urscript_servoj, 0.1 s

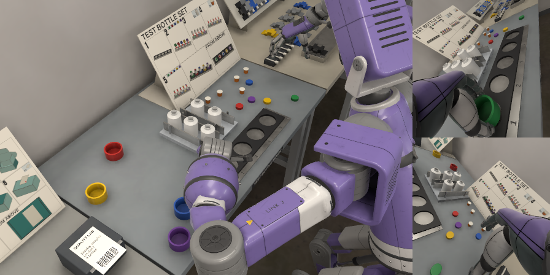R joints 89 91 -50 116 98 -63 -5, 449 -344 162, 0 0 -100, 87 50 0, 96, tips 15 -12 123, 24 105 124, 6 106 125, -10 40 66. L joints 108 75 -91 133 -112 48 -161, 413 170 46, 0 1 -100, -70 71 1, 51, tips 16 -11 125, 24 -77 125, 6 -76 126, -10 -43 56. Torso joints 399. Base. Camera -17 792 922, 42 -58 -70, -81 -58 -1
servoj([1.5578, 1.5840, -0.8719, 2.0217, 1.7043, -1.0909, -0.0845]) # right
rq_move(0) # right
set_thumb([0.015, -0.012, 0.123]) # right
set_index([0.024, 0.105, 0.124]) # right
set_middle([0.006, 0.106, 0.125]) # right
set_ring([-0.010, 0.040, 0.066]) # right
servoj([1.8820, 1.3005, -1.5905, 2.3300, -1.9517, 0.8455, -2.8061]) # left
rq_move(120) # left
set_thumb([0.016, -0.011, 0.125]) # left
set_index([0.024, -0.077, 0.125]) # left
set_middle([0.006, -0.076, 0.126]) # left
set_ring([-0.010, -0.043, 0.056]) # left
set_torso([0.399])
set_base([0.000, 0.000, 0.0000])

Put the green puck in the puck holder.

set_middle([0.005, 0.106, 0.125]) # right
servoj([1.8604, 1.2894, -1.5987, 2.3179, -1.9812, 0.8292, -2.7978]) # left
rq_move(160) # left
set_thumb([0.016, -0.032, 0.122]) # left
set_index([0.023, -0.065, 0.123]) # left
set_middle([0.006, -0.065, 0.123]) # left
set_base([0.000, 0.000, 0.0002])
